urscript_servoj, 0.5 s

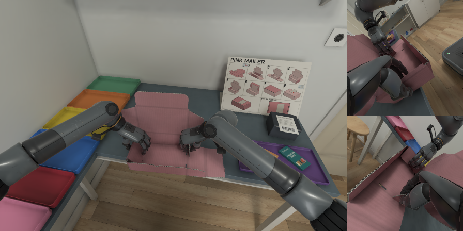R joints 41 29 -45 94 66 -64 -44, 571 13 833, 20 1 -98, -3 100 1, 2, tips 18 37 123, 24 56 125, 6 55 125, -13 56 122. L joints 31 58 -35 95 98 -71 -63, 539 232 824, 1 -1 -100, -3 100 -1, 35, tips 17 -20 123, 26 -73 125, 6 -71 123, -15 -74 121. Torso joints 639. Base. Head 9 41. Camera 132 12 1402, 74 11 -66, 15 -99 0
servoj([0.7072, 0.5146, -0.7934, 1.6474, 1.1527, -1.1210, -0.7710]) # right
rq_move(250) # right
set_thumb([0.018, 0.037, 0.123]) # right
set_index([0.024, 0.056, 0.125]) # right
set_middle([0.006, 0.055, 0.125]) # right
set_ring([-0.013, 0.056, 0.122]) # right
servoj([0.5417, 1.0194, -0.6148, 1.6583, 1.7091, -1.2312, -1.1050]) # left
rq_move(161) # left
set_thumb([0.017, -0.020, 0.123]) # left
set_index([0.026, -0.073, 0.125]) # left
set_middle([0.006, -0.071, 0.123]) # left
set_ring([-0.015, -0.074, 0.121]) # left
set_torso([0.639])
set_base([0.000, 0.000, 0.0000])
set_head([0.1503, 0.7203])

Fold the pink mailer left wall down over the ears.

servoj([0.7074, 0.5138, -0.7942, 1.6418, 1.1499, -1.1194, -0.7709]) # right
rq_move(0) # right
set_thumb([0.017, -0.036, 0.107]) # right
set_index([0.032, 0.130, 0.107]) # right
set_middle([0.006, 0.128, 0.111]) # right
set_ring([-0.020, 0.127, 0.107]) # right
servoj([0.5416, 1.0213, -0.6184, 1.6543, 1.7021, -1.2316, -1.1014]) # left
rq_move(200) # left
set_thumb([0.018, -0.028, 0.122]) # left
set_index([0.026, -0.074, 0.125]) # left
set_middle([0.006, -0.063, 0.121]) # left
set_base([0.000, 0.000, -0.0007])
set_head([0.1514, 0.7205])
